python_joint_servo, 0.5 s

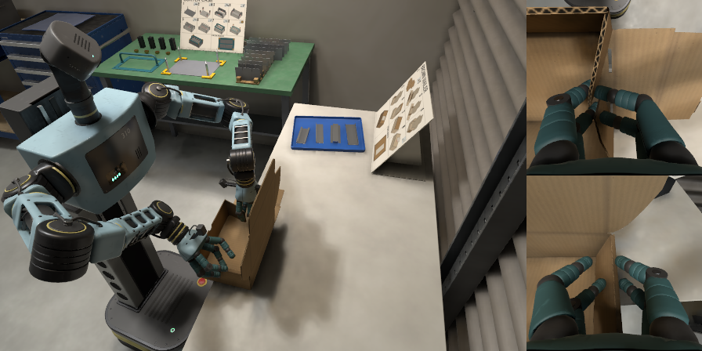R joints 109 27 -134 133 -154 79 31, 463 -103 881, 80 -1 -60, 5 -99 10, 29, tips 18 -36 131, 19 9 131, -19 14 131, -19 -20 132. L joints 58 42 -68 111 -114 97 158, 433 143 836, 3 0 -100, -9 100 0, 0, tips 18 -17 115, 19 -31 134, -19 -26 134, -19 -12 112. Torso joints 647. Base. Camera 816 -522 1687, -33 66 -67, 92 40 -6
right.servo_j([1.902, 0.465, -2.332, 2.330, -2.689, 1.384, 0.542])
right.gripper.move(0.029)
right.move_thumb(0.018, -0.036, 0.131)
right.move_index(0.019, 0.009, 0.131)
right.move_middle(-0.019, 0.014, 0.131)
right.move_ring(-0.019, -0.020, 0.132)
left.servo_j([1.009, 0.733, -1.180, 1.941, -1.987, 1.692, 2.759])
left.gripper.move(0.000)
left.move_thumb(0.018, -0.017, 0.115)
left.move_index(0.019, -0.031, 0.134)
left.move_middle(-0.019, -0.026, 0.134)
left.move_ring(-0.019, -0.012, 0.112)
torso.move(0.647)
base.move(0.000, 0.000, 0.000)

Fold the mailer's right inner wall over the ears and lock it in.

right.servo_j([1.906, 0.468, -2.333, 2.331, -2.685, 1.383, 0.537])
right.move_thumb(0.018, -0.037, 0.131)
right.move_index(0.019, 0.008, 0.131)
right.move_ring(-0.019, -0.024, 0.128)
left.servo_j([1.013, 0.721, -1.195, 1.926, -1.999, 1.706, 2.760])
left.move_thumb(0.019, -0.026, 0.106)
left.move_index(0.019, -0.007, 0.130)
left.move_middle(-0.019, -0.006, 0.129)
left.move_ring(-0.019, -0.021, 0.104)
